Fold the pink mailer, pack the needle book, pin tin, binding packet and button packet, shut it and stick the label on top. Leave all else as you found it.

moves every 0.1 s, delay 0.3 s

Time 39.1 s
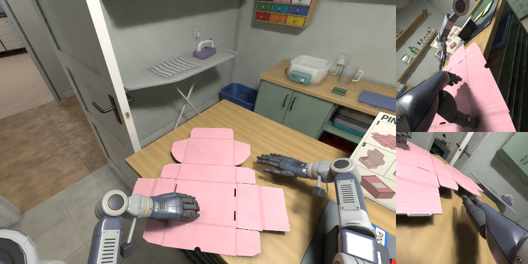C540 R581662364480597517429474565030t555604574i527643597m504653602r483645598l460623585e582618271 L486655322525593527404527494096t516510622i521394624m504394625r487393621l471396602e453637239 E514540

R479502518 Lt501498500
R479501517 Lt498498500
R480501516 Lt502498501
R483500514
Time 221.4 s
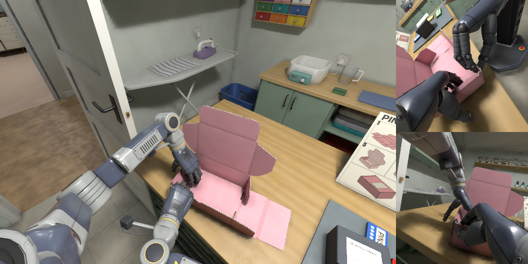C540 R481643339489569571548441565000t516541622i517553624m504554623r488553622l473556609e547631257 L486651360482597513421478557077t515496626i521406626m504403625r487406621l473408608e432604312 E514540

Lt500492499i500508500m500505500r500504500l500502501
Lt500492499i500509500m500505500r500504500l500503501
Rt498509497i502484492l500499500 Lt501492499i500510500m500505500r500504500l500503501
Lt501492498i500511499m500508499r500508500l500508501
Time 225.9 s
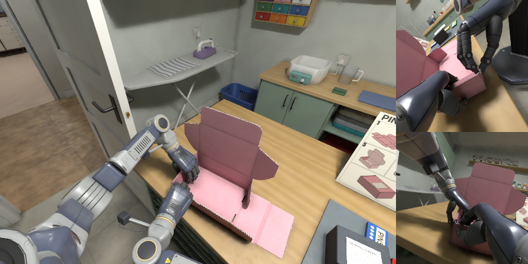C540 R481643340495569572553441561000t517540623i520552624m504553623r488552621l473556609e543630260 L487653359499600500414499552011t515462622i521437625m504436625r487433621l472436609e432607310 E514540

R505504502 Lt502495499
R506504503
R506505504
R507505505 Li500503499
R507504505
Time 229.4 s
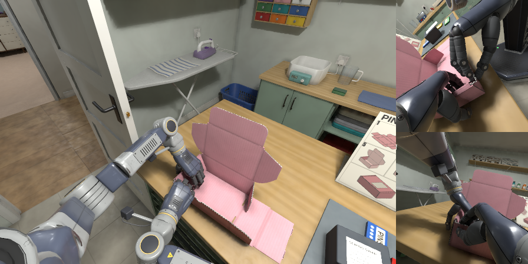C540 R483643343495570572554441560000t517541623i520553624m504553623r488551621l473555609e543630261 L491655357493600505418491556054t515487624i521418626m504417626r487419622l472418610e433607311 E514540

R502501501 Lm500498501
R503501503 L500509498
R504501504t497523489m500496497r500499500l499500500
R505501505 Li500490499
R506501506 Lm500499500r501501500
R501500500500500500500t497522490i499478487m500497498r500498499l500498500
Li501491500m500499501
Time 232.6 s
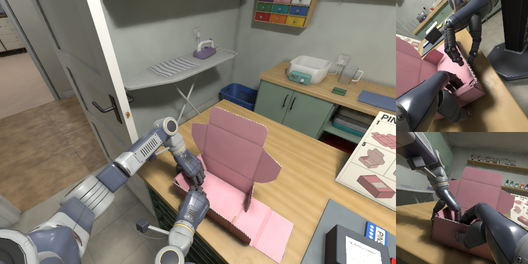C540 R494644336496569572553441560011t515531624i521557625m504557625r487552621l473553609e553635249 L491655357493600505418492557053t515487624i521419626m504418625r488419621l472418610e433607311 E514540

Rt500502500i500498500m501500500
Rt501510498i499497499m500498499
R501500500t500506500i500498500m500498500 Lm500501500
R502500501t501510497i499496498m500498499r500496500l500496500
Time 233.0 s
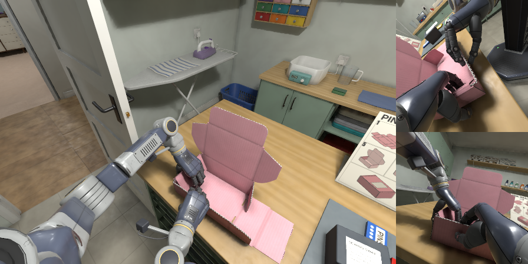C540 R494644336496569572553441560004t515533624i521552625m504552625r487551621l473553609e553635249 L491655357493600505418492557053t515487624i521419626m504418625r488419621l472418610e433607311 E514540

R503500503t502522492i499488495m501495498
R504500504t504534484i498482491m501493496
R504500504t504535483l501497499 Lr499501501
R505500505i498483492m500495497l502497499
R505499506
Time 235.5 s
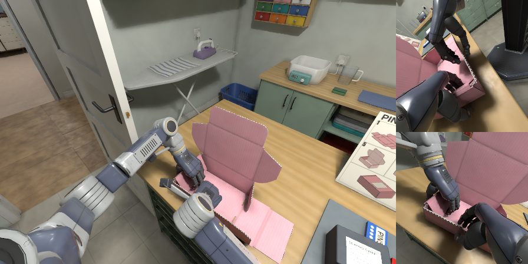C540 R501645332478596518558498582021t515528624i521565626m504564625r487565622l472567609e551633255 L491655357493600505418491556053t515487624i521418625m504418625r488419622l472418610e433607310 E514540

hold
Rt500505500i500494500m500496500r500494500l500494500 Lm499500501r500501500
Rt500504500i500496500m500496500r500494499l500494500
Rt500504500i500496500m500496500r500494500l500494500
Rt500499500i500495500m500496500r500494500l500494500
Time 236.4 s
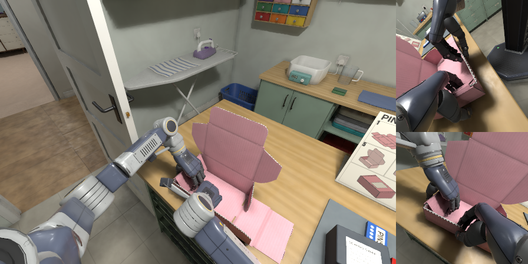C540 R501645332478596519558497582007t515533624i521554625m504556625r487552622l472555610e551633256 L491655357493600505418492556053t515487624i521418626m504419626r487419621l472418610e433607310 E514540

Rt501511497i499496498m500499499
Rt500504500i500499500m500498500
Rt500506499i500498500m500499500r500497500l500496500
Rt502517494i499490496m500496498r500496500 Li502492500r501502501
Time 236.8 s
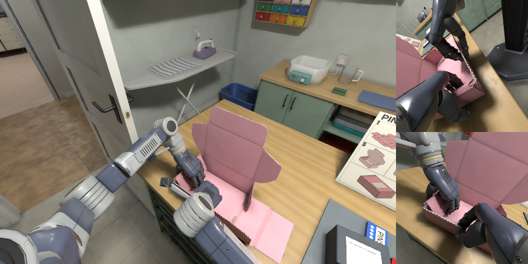C540 R501645332478596519558497581002t515534624i521550625m504552625r487551622l472553610e551633255 L491655357493600505418491556054t515487624i521418625m504418625r487419621l472418610e433607310 E514540

Rt504530486i498483491m500493496
Rt504534483i498481490m501492496r501494497
Ri498481490r502493496
Rr502492496 Lr500502499
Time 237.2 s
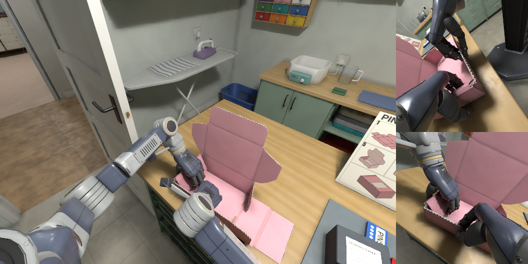C540 R501645332478596519558497582000t515537624i521549625m504550624r487549623l472549610e551633255 L491655357493600505418491556054t515487624i521418625m504418625r488419622l472418610e433607310 E514540

Ri498480490r502493497
R501499498 Lr499502499
hold
hold
R501499500
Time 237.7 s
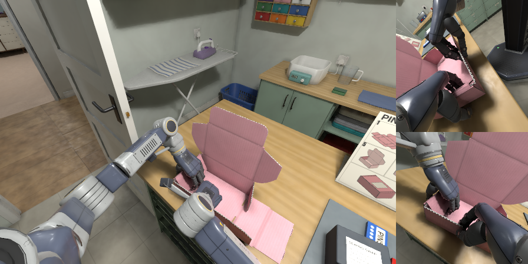C540 R501645332478596519558497582000t515537624i521549625m505550624r487549622l472549610e551633255 L491655357493600505418491556054t515487624i521418625m504418625r488419622l472418610e433607310 E514540

R502499501 Li502493501
R503501501
R502504501
R502506501 Lm500499501r500501499
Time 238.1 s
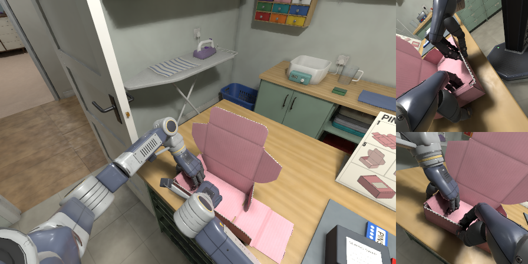C540 R501645332478596519558497582000t515537624i521549625m505550624r488549622l472549610e551633255 L491655357493600505418491556054t515487624i521418625m504418625r487419622l472418610e433607310 E514540

R502508500499500500500
hold
R501508499 Lr500502500
hold
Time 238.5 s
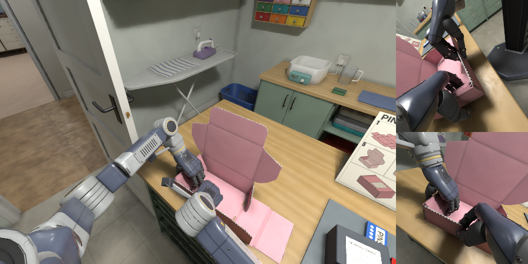C540 R502646333478596519557497582000t516538624i521549625m505550624r488548622l472549610e552633255 L491655357493600505418491556053t515487624i521419626m504419625r487419621l472418610e433607311 E514540

hold
Li501492500
L498507499
L498503499
L498499499
L497495500501500502500m500499500
L497493502t500498501i500502500m500503500r500501500l500501500
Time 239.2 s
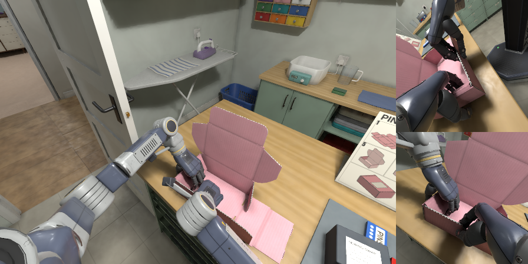C540 R502646333478596519557497582000t516538624i521549625m505550624r488548622l472549610e552633255 L490655357493600505418491556054t515487624i521417626m504418626r487419621l472418610e433607311 E514540

L496493505501500502500t500499500i499505500m500501499r501500500
Rm499495498r501493496 L495495508t500495500i499501500m500502499r501501500
L494496509t500492499i499502500m500503499l500499500
L494496509500499499500r500501500
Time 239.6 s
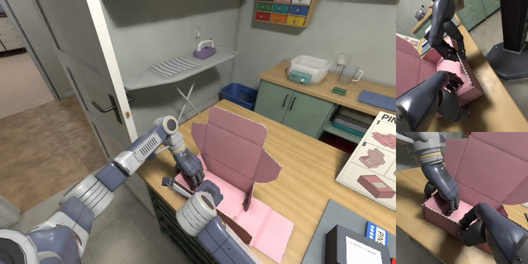C540 R502646333478596519557497582000t516537624i521549625m505549624r488548622l472549610e552633255 L489653358489599506418488557055t515485624i522413626m504418626r487416622l472418610e433606311 E514540

L493497510500499498500t500494499i500504500r500501500
Rl501498499 L493498509500499498500l500499500
L495498506t500498500r500501500
Lr500501500
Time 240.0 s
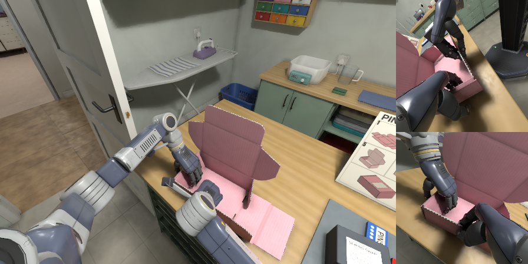C540 R502646333478595519557497582000t516537624i521549625m504550624r487549622l472549610e552633255 L487653360490599505418489557050t515478624i521412626m504414626r488413622l472417610e433604312 E514540

L497498504r500501500
Lr500500499
hold
Lr500501500
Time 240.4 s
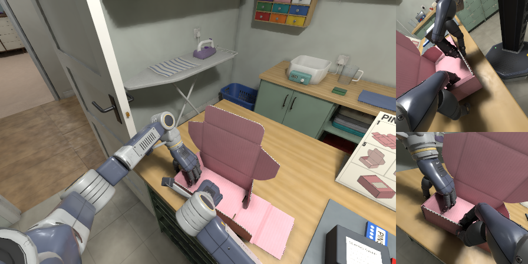C540 R502646333477595519557497582000t516537624i521549625m504550624r487549622l472549609e552633255 L487653361491600504419490557049t516476624i521412625m504412626r488411622l472416609e434604313 E514540

Lr500502500
hold
hold
hold
hold
hold
Rt502532484r502492496l500499500
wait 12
L504498502502499501500
Rt501532484l501499499 L510499500503499502500t500502500i499503500
L513500499502499502500t499511501i499508500m500507499r500507500l500502500
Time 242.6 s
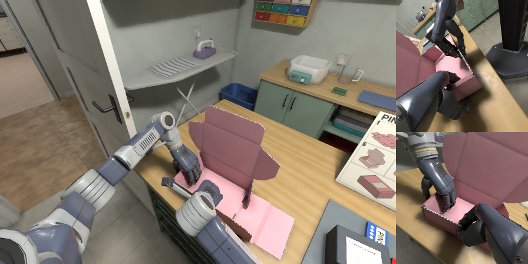C540 R502646333478595519557497582000t516537624i521549625m504550624r487549622l472549610e552633255 L487653361491599505418490557049t516476624i522412625m504412626r488411621l473415609e434604313 E514540

L513502498m500505500
L512506499i500504500m500503500
L509509501t500503500
L505506501m500501500
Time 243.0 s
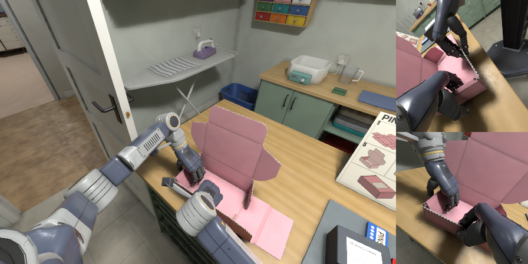C540 R502646333478596519557497582000t516537624i521549625m504550624r487549622l472549609e552633255 L491653361489599507418487556050t515484624i521419626m504419625r488417621l473417609e436604313 E514540

R502508497 Lm500499500
Li499497500m500498500
Li499496501
Lm500497501
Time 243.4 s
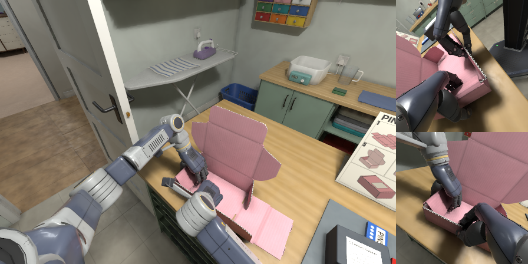C540 R502646333478596520557497582000t516537624i521549625m504550624r487549622l472549609e552633255 L494655362490599506418488557050t515487624i522422625m504422625r488419621l473417609e439604314 E514540

L502506501t501500500i498495501
L502507501m500497501
Rt500532484i498480489r502491495l500499500 L501508501i498494501
Li498493501
Li497493500m500496501
Li497492500
hold
Lm499496501
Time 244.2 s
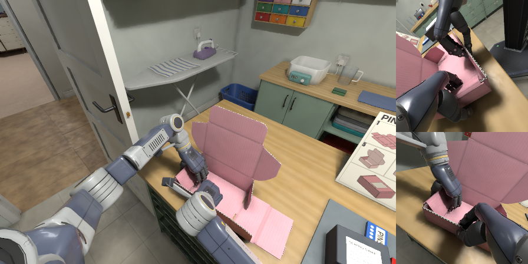C540 R502646334478596519557497582000t515537624i520549625m504550624r487549621l472548609e552633255 L494655362490599506418489557051t515487624i521422625m504421625r488419621l473417609e439604315 E514540

Rt500525490i499485493m501496499r502494497 Li498492500
R503505497t500509497i500495498m500499499r501498499 L502509501m499496501
R503502497t500499500i500501500m500501500r500501500l500501500
R504493496499498500500t500498500i500502500m499502500r499502500l499502500 Li499492501m499495501
R505482495499495500500t499500500i499500500m500500499r499500500l500501500
R506471495500492499500t499500500i500500499m500501500r500501500l500502500 Li500492501m499495502
R508469495500489498500t500497499i500504499m500505500r500505500l500505500
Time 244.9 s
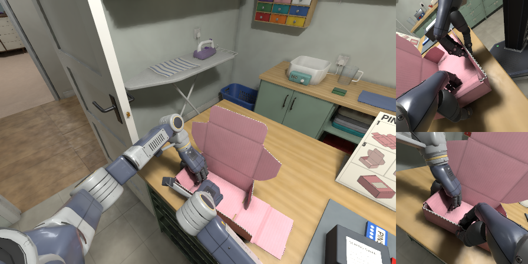C540 R502645333478596518557497582001t516535624i521551625m504551625r487550622l472549609e552633255 L494655362491599506419489557052t515487624i520420625m504420625r488419621l473417609e439604314 E514540

R511478495499487496500t500488500i500516500m500512500r500520501l500517501 Ll500500499
R514489496499486493500t500497500i500509501m500507501r501508500l500508500
R515495496499485491500t500492501i500513501m500512501r501512500l500513500e511500500
R515498496499485491500t500497500i501505500m500507501r501504499l501506499 Ll500501500
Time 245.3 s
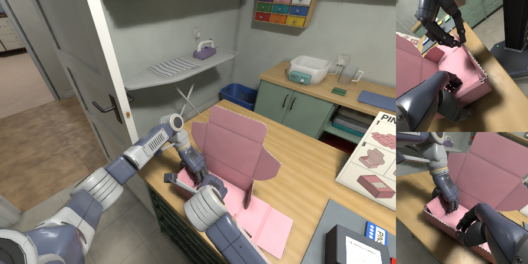C540 R506633330479597514542496591010t515531624i521555624m503556624r487557622l472556610e553632257 L494655362491599506418489557052t515487624i521420625m504420625r488419621l473417609e439604315 E514540

R516498497499485491500t500492500i501510500m500511500r500509499l500509500 Lr500501500l500500501
R516499497499485490500t500499500i500503500m501503500r500503500
R516499497499485490500t500496500i500505500m501505500r500505500l500507500 Li500491501l500501501
R515498496499485490500i500504500m500504500r500504500l500506500 Ll500501500
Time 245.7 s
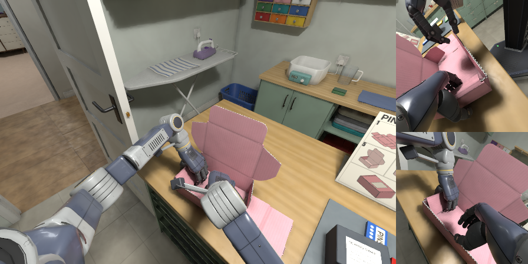C540 R512632329488599510523493597026t515525624i521566625m503566625r488567622l472567609e558633256 L494655362491599506418489557052t515487624i521420625m504420625r488419621l473417608e439604315 E514540

R515498496499485490500t500497500
R515499496499485491500t500498500r500503500l500503500 Lm500496502
R516499496498485491500i500501500m500501500r500501500
R516499496499485490500t500498500i500501500m500501500r500501500
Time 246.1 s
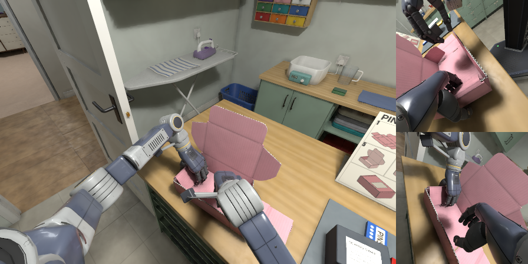C540 R519631327502600507498493600037t515521624i521573625m504573625r488573622l472575610e561633255 L494655362491599506418489557052t515487624i521420626m504419625r488419621l473417609e439604315 E514540

R516499497500486490500 Lr500501501
R516500498500486490500 Li499490500
R515501501502486490500
R514503504505486490500 Lr499501500
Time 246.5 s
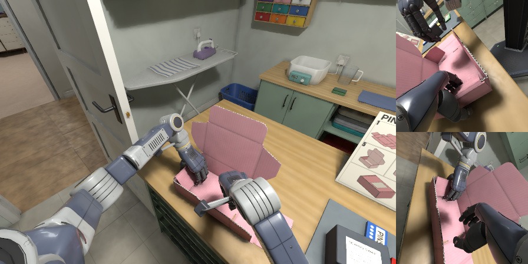C540 R526630325515599508474497597040t515519624i521574625m504575625r488575622l473577610e563633253 L494655362491599506418489557052t515487624i521421626m504420626r488419621l473417609e438604315 E514540

R515503506506486490500
R515503506506487490500 Li499490499m499496501r499501499
R514503506505487490500 Li499489499
R513503505505488491500
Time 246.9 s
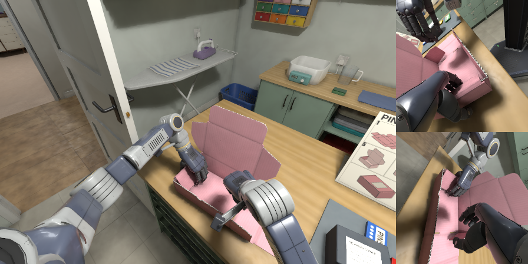C540 R534631327529594519451498587041t515518624i521575625m504575625r488575622l473577610e566634249 L494655362491599506418489557052t515487624i521420626m504420626r487419622l473417609e438604315 E514540

R511503505505491493500 Lm499495501
R508502503503493495500
R505501502 Lr500502500
hold
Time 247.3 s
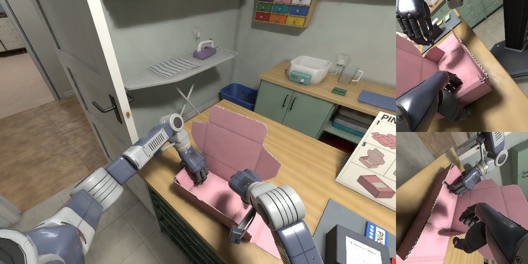C540 R539632330537588531438499578041t515518624i521575625m504575625r488575622l473577610e566636243 L494655362491599506418489557053t515487624i521419625m504420625r487419622l473417609e438604314 E514540

R501500500500500500500 Li500491501m499496502
Ll499500500
R501501500t500502500 Lr500501500
R502505502t500501500i500499500 Li500491501
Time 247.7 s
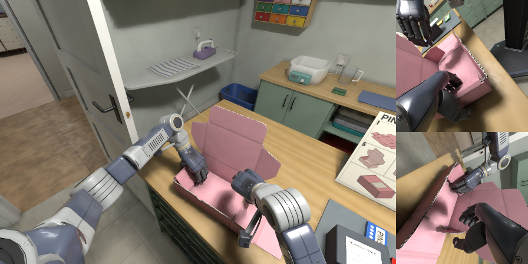C540 R541632330538586534434500575041t515518624i521575625m504575625r488575622l473577610e566636243 L494655362491599506418489557053t515487624i521419625m504420625r487419622l473417609e439604315 E514540

R504508504i499500500r500498500l500498500
R506512506t500505500i500497500m500498500 Li500491500
R507516507t500503500m500497500r500497500 Ll501500500
R507517508500501500500t500506500i500497500m500498500r500497500l500498500
R507517508t501514497i500493499m500496499r500497500l500497500 L500509499r500501499
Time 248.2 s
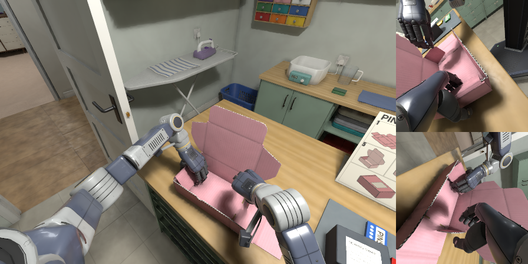C540 R543636333538586534434500575037t515522624i521573625m504574625r488574622l473575610e565636241 L494655362491599506418489557052t515487624i521419626m504420626r487419622l472417609e439604315 E514540

R506514507t500502500i500499500m500499500
R504509505499500500500t501507498i500495499m500497499 Li501492500
R502505502t499493502i500502501m500499501 Lr500501500
hold
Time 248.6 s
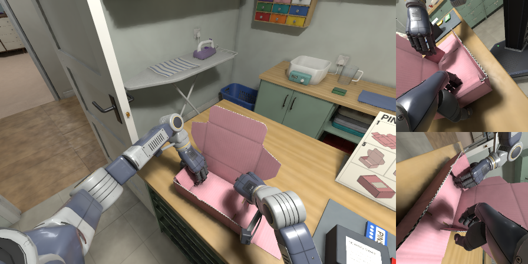C540 R545642335538586533435500576023t516531623i521568625m504571625r488571622l473573610e564637238 L494655362491599506418489557052t515487624i521419625m504420625r488419621l473417609e438604314 E514540

Ll499501500
Rt500503500i500496500m500496500r500496500l500497500
Rt500506500i500494500m500494500r500495500l500496500
Ri500494500m500494500r500495500l500495500 Lm500495501
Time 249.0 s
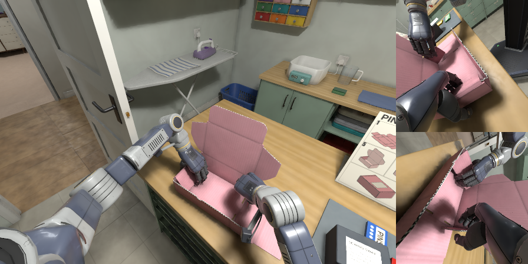C540 R545644336538586532435501576030t515525625i521570626m504570626r488570621l473573610e564637238 L494655362491599506418489557052t515487624i521419625m504420625r488419621l473417609e438604314 E514540

Rt500505500i500494500m500494500r500495500l500495500 Lr500501501
Rt500505500i500494500m500494500r500495500l500494500
Rt500505500i500494500m500494500r500495500l500494500
Rt500500499i500494500m500494500r500500499l500494500
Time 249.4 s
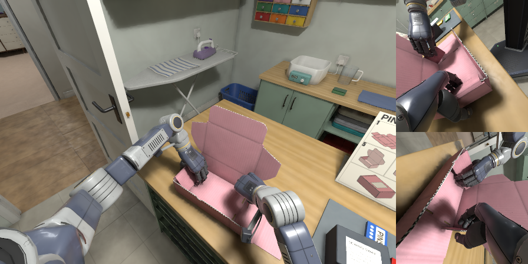C540 R545644336538586532435501576017t515531625i521563626m504563626r488565622l473567610e564637238 L494655362491599506418489557052t515487624i521419625m504420625r488419621l472417609e438604314 E514540

Ri500494500m500494500r500500499l500494500 Lm499496501l500500501
Ri500493499m500499499l500494500 Li500493501r499502500
Rt501508498i500496498m500498498l500492500 Lr499502499
Rt503523493i499491496m501495497r500498500
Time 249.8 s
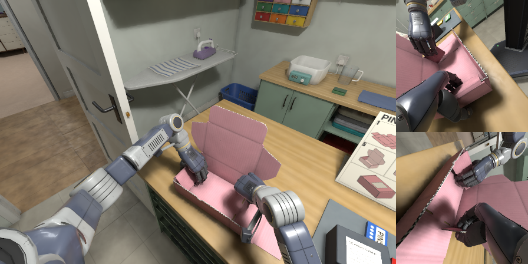C540 R545644336538586532435501576010t514531624i521555626m504557626r488564621l473559610e565637238 L494655362491599506418489556053t515487624i521419625m504419625r488419622l472417609e438604314 E514540

Rt504533486i499487493m501490496r500497499 Ll500500499
Rt504532485i499486493m501487494r500495498 Ll500498499
Ri499485492m500485493r501493498 Ll500499499
Rt504528486m500485493r501494498 Lm500497501l500501500
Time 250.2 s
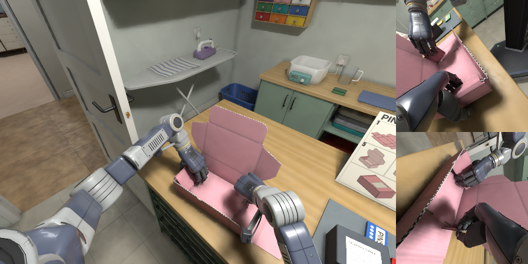C540 R545644336538586533434501575001t515538623i521550624m504559626r487564622l473552610e565637238 L494655362491599506418489556053t515487624i521420626m504419625r487419621l472417610e438604314 E514540

R503501499502501499500i500484492
R502502498505502497500r500496499
R502503496506502496500 L500509499
R501504495506501495500 Li501493500
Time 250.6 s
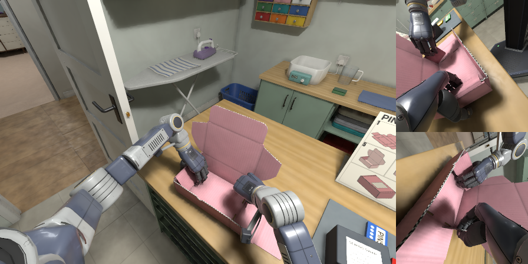C540 R545644336538586534434500575000t513539623i519550624m503558626r488562621l473552610e564637237 L494655362491599506418489557053t515487624i521419626m504419625r487419621l472417609e439604314 E514540

R501504496506501495500t507528486i497486493m502484492 Lm500498501
R501504496506501496500
R502503497504501497500
Lm500498501l501500500
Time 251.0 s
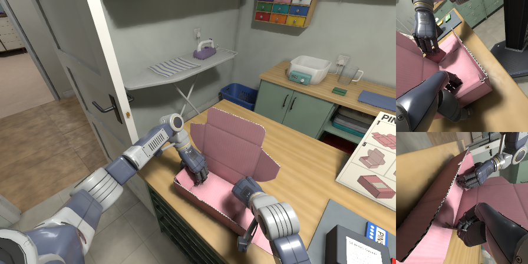C540 R544645335544579542434497575000t513539623i522549624m503558626r488562621l473552610e560638230 L494655362491599506418489557053t515487624i521419625m504419625r487419621l472417609e439604314 E514540

Lr500501500
Li500493500
hold
R502502499501500500500 L500506499l499500500
R501505499501497500500 L499502499501499502500
R501505499500497500500 L498498500t500499500i500498501m500500501l499501500
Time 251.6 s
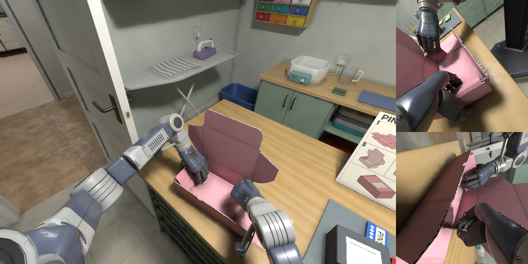C540 R544646334545578544434496575000t513539623i522549624m503558626r488562621l473552610e559638227 L494655362491599506418489557053t515487624i521420625m504419625r488419621l473417609e438604314 E514540

R502504500 L498494500l500501500
L497493502500499500500t500496500i500504500m500505500r500501500
Rt507528487i497485492r500496499 L493495505499499499500m500505499r500501500
R502504499 L492497505499499498500t499488500i500511499m500513499r500501500
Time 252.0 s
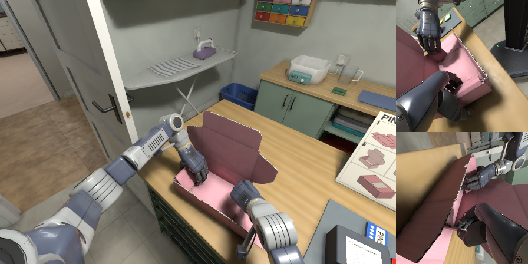C540 R543646334543577547431495572000t514539623i522549624m503556626r488560621l473552610e558638225 L493654362490599506418488556054t516486624i521416626m504419626r487419622l472417609e438604314 E514540

L493498504498499496500t499489500i500499500m500501500r500501500
L494499503498500496500t500496500r500500499
R503504498499501500500 L497499501498500496500t500497500
L500499500498500496500t500497500r501500500
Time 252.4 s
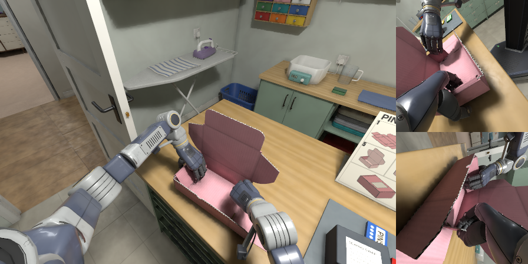C540 R543646334543577547430495572000t513539623i521549624m503557626r487560621l473552610e558638225 L491652363492600505417491555042t515479625i521420626m504423626r487417622l472417609e437603314 E514540

Rt509528486 L500499499i500499500
Lt500496500m500501500
Lt500496500r499500500
Lr499500500
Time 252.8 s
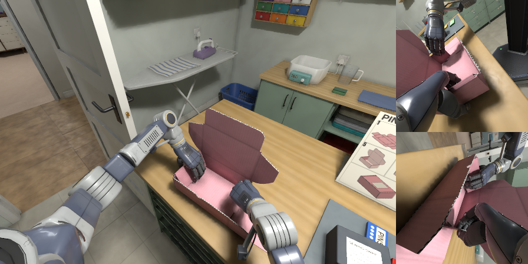C540 R543646334543577547430495571000t513539623i521549624m503557626r487560621l473552610e558638225 L491653363497600501417497556040t515474625i521416626m504422626r488415622l472417609e438603314 E514540

Lt500501500l500502500
Lt501488496i500507499m501505498r501502500
Lt503475490i499514498m501509497r501504500l500503501
Lt504466485i499519498m501512497r501505499l500505501
Lt504469486i499515498m500513497r500505499
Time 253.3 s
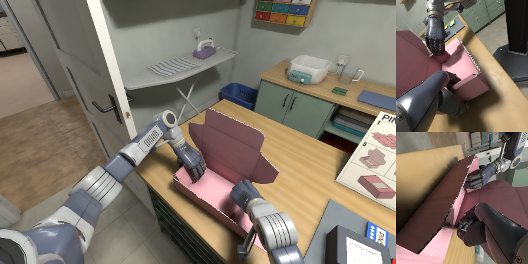C540 R543646334543577547430495571000t513539623i521549624m503557626r487560621l473552610e558638225 L491653363497600501417497556037t515470624i521417626m504421626r487414622l472417609e438603314 E514540

Lt503471487i500515498m500515497r500506499l500501500
Rt509528486i498484491 Lt503476489i500514497m500515496r500505500l500501500
Lt502479490i500514497m500515496r500504500
Lt502478490m500515496r500504500
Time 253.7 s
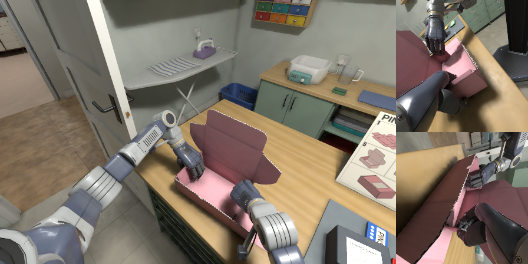C540 R543646334543577547431495572000t514539623i521550624m504554625r488558620l473552610e558638225 L491653363498600501417498556018t516458621i520426625m504425625r488420621l472421610e438603314 E514540

Lr500504500
L501499499t503477489r500504500
hold
Lt503476488i500512497m501514496r500504500
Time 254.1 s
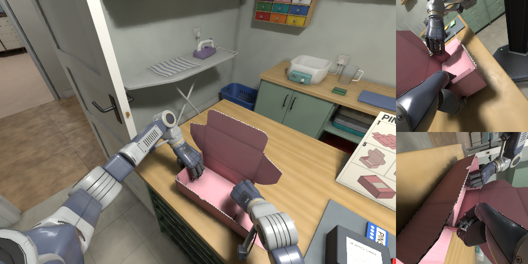C540 R543646334543577547431495572000t514539623i521550624m504554625r488558620l473552610e558638225 L491653363498600501417498556015t516458622i521429624m504428625r488426621l473422610e438603314 E514540

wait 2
Lt502476488i500512497m500514495r500505499
Rt510527487i498483491 L502499498t501485494i500507499m500509498r500503499
L505499497500502500500t500497499i500501500m500501500r500501500
L508499496500504500500t500501500i500498500m500499500r500498500l500499500
L509498495t500501500i500497500m500497500r500497500l500497500
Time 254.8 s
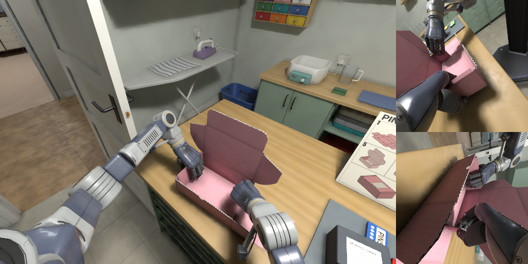C540 R543646334544577547431496572000t514539623i521550624m504554625r488558620l473552610e558638225 L491653363498600501417498556015t516459622i521429625m504429625r488428621l473422610e438603314 E514540

R501504499 L507498495t500500499i500497500m500496500r500495500l500496500
Lt500501499i500496500m500496500r500495500l500496500
Rt509527487m501491494 Lt500514499i500491500m500494499r500495500l500496500
L501500499t500517500i500490501r500498500
